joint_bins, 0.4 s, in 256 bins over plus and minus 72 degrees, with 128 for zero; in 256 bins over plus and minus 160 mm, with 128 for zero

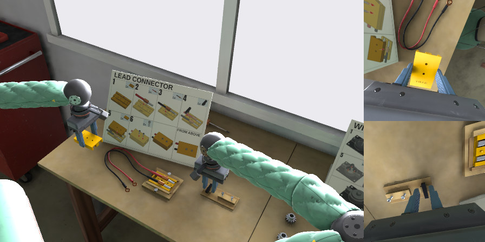R joints -28 120 28 127 109 -72 68, 588 -372 890, 0 0 -100, 33 94 0, 24. L joints 112 41 -92 118 -70 93 -32, 629 92 993, 0 0 -100, -95 32 0, 55. Torso joints 458. Base. Camera -182 -423 1858, 74 15 -65, 21 -98 1

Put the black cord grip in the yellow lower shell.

128 128 128 127 129 128 127 1 128 128 128 128 128 128 128 106 128 128 128 128
